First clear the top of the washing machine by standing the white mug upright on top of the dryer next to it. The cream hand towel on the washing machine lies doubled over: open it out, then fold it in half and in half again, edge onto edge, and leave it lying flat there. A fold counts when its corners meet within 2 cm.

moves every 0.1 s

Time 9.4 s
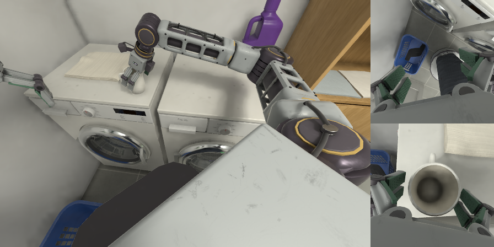C551 R445589388454587519539500592112e568559358 L404558307500600499580500560112e366515215

R496507501
R498502500
R500500499
hold
R501498499500500500460
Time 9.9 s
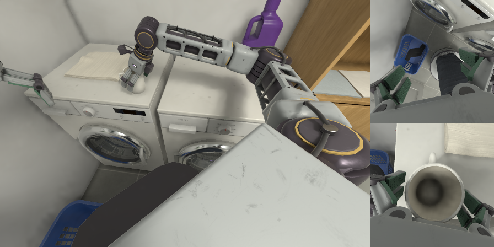C551 R444590388454587520539500592112e567560358 L404557307500600499580500560112e366516215

R500498499500500500460
R500498499500500500460
R500499499500500500460
R501499499500500500463
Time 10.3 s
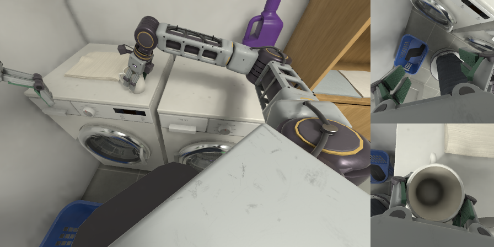C551 R444590388454587519539500592071e567560358 L404557307500600499580500560112e366516215

R501499499
hold
hold
R501493500
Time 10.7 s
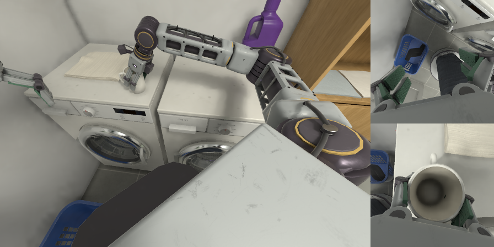C551 R444590388454587519539500592070e567560358 L404558307500600499580500560112e366516215

R503486501
R505475504500501501500
R508469509500502501500
R516473517500504500500
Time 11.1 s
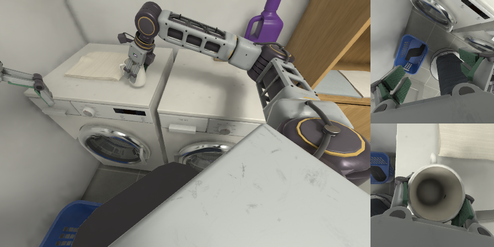C551 R447581391454587520541501591070e568557358 L404557307500600499580500560112e366516215

R523482524501506500500
R530489532501509500500
R535495537500511500500e517497495
R536498538500511501500e516497495
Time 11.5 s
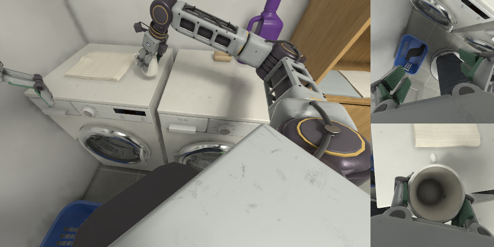C551 R461578406458587526553501585070e574556356 L404558307500600499580500560112e365516215

R536497538501511500500e515497495
R536498538500512500500e512496496
R536497538500512500500
R536497538501511500500
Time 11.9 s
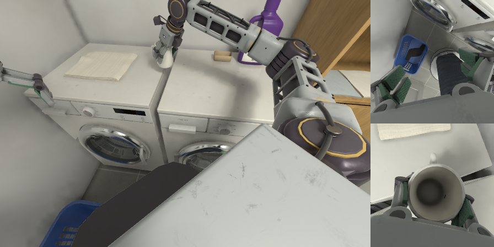C551 R477578424462587533567501574070e581554354 L404557307500600499580500560112e365516215

R536497538501511500500
R536497537500512500500
R536497537501512499500
R536497537501512499500
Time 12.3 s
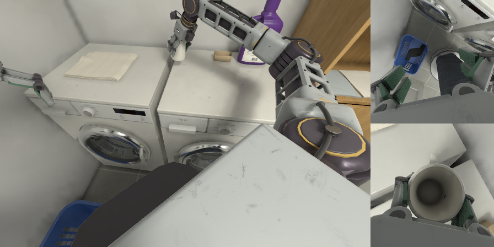C551 R493578441469587539579501561070e583554353 L404557307500600499580500560112e365516215

R535497537501511500500
R534498536501511500500e494496503
R532500533501510500500
R525504526501508500500
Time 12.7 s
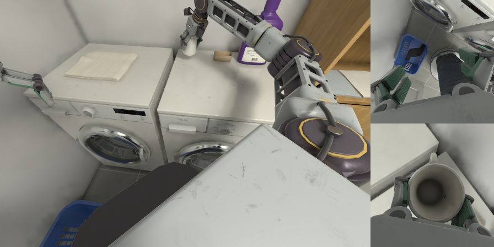C551 R508579456475587543588501548070e582553353 L404558307500600499580500560112e365516215

R518511518501505500500
R510516510
R504517504501501500500
R502514500
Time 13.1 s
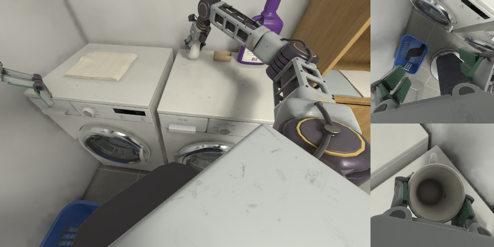C551 R512587461477586545589501545070e581555353 L404558307500600499580500560112e365516215

R501508499
hold
R500498498
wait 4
R499496498
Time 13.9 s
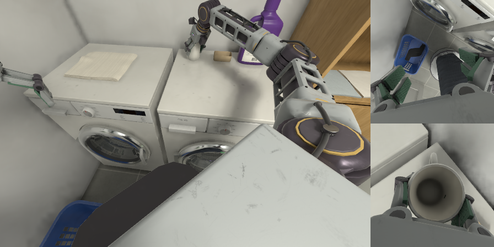C551 R512589461477586545589501545070e582556353 L404558307500600499580500560112e365516215

hold
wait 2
R500498498
R500500498
R500502499
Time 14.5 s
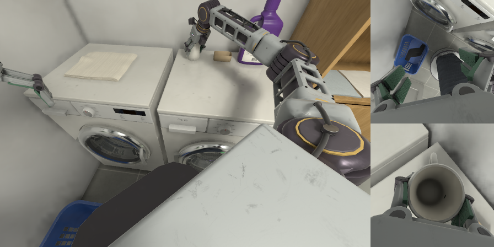C551 R512590461477586545589501545070e582556353 L404558307500600499580500560112e365516215

R500503499
R500497498
hold
hold
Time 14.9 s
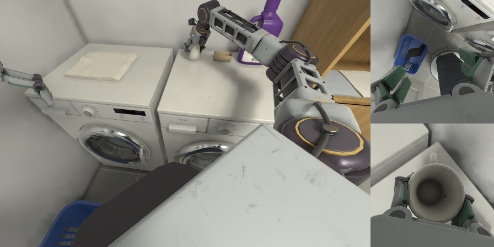C551 R512590461477586545589501545070e582556353 L404558307500600499580500560112e365516215

hold
hold
hold
R500498499500500500534
hold
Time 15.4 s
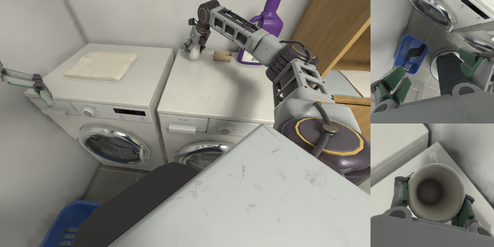C551 R512590461477587544589501545075e582556353 L404558307500600499580500560112e365516215

hold
R500498498
hold
hold
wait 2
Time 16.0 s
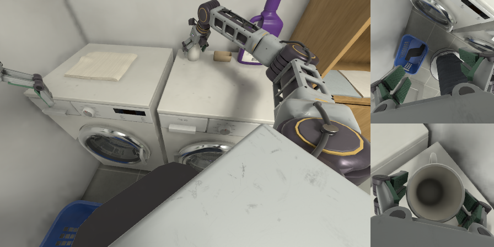C551 R512590461477586545589501545105e582556353 L404558307500600499580500560112e365516215

R501491496
R503482492
R506470488
R507462484500500500495
